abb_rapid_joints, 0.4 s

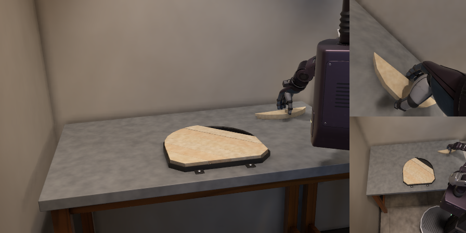R joints 72 110 -105 88 68 -27 52, 266 -646 33, 5 4 -100, 62 -79 0, 63, tips 12 1 104, 17 77 105, 3 77 105, -11 78 102, -23 79 90. Torso joints 655. Base. Camera 78 899 527, 38 -87 -32, -92 -39 -5
MoveAbsJ [71.9,109.5,-104.6,88.1,67.5,-27.0,52.3], vmax, fine, tool0;
g_MoveTo 63.2;
Set_thumb [12.2,1.4,104.3];
Set_index [17.2,77.3,105.3];
Set_middle [3.5,77.1,105.3];
Set_ring [-10.7,77.7,102.2];
Set_little [-23.1,79.0,90.2];
Set_torso [655.3];
Set_base [0.0,0.0,0.0];

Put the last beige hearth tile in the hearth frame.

MoveAbsJ [72.2,108.7,-106.4,87.6,65.5,-25.9,55.1], vmax, fine, tool0;
g_MoveTo 63.5;
Set_thumb [12.3,1.1,104.3];
Set_index [17.2,77.5,105.3];
Set_middle [3.5,77.2,105.3];
Set_ring [-10.6,77.9,102.2];
Set_little [-23.0,79.2,90.6];
Set_base [0.2,0.1,0.0];
